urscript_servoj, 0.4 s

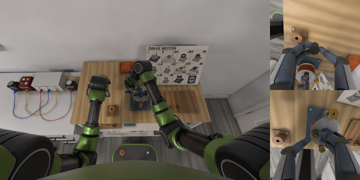R joints -23 13 96 35 -102 108, 485 6 1000, 0 -10 -99, 27 -96 10, 20, tips 0 -19 145, 12 18 146, -12 18 147. L joints -9 -6 118 -13 -74 -161, 480 184 1003, 0 0 -100, 98 19 0, 16, tips 0 17 144, 12 -15 146, -12 -16 146. Torso joints 769. Base. Head 0 62. Camera 98 1 1755, 47 0 -88, 0 -100 0
servoj([-0.4056, 0.2315, 1.6693, 0.6128, -1.7869, 1.8848]) # right
rq_move(214) # right
set_thumb([0.000, -0.019, 0.145]) # right
set_index([0.012, 0.018, 0.146]) # right
set_middle([-0.012, 0.018, 0.147]) # right
servoj([-0.1546, -0.1000, 2.0544, -0.2292, -1.2879, -2.8107]) # left
rq_move(223) # left
set_thumb([0.000, 0.017, 0.144]) # left
set_index([0.012, -0.015, 0.146]) # left
set_middle([-0.012, -0.016, 0.146]) # left
set_torso([0.769])
set_base([0.000, 0.000, 0.0000])
set_head([-0.0006, 1.0825])

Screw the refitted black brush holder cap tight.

servoj([-0.3276, 0.1967, 1.8206, 0.6540, -1.8176, 1.9963]) # right
set_index([0.012, 0.017, 0.146]) # right
set_middle([-0.012, 0.019, 0.147]) # right
servoj([-0.2291, -0.0664, 2.0849, -0.3115, -1.3842, -2.7007]) # left
rq_move(253) # left
set_thumb([0.000, -0.009, 0.132]) # left
set_index([0.012, 0.010, 0.133]) # left
set_middle([-0.012, 0.010, 0.133]) # left
